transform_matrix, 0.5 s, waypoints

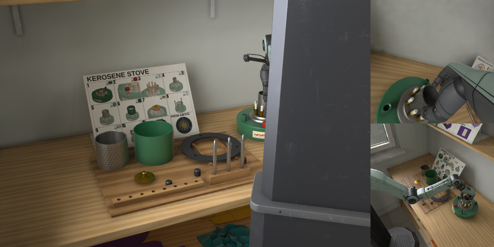R 782 155 161, 0 0 -100, 100 2 0, 36, tips 20 17 149, 20 92 150, 8 54 76, -14 52 67. Base. Camera -787 89 721, 88 23 -41, 24 -97 -2
matrix: -0.019 1.000 -0.001 0.782 1.000 0.019 0.000 0.155 0.000 -0.001 -1.000 0.161; gripper: 0.036; thumb: 0.020 0.017 0.149; index: 0.020 0.092 0.150; middle: 0.008 0.054 0.076; ring: -0.014 0.052 0.067
base: 0.000 0.000 0.000

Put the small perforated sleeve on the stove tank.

gripper: 0.048; thumb: 0.020 0.010 0.149; index: 0.019 0.101 0.150; middle: 0.008 0.053 0.081; ring: -0.014 0.049 0.072
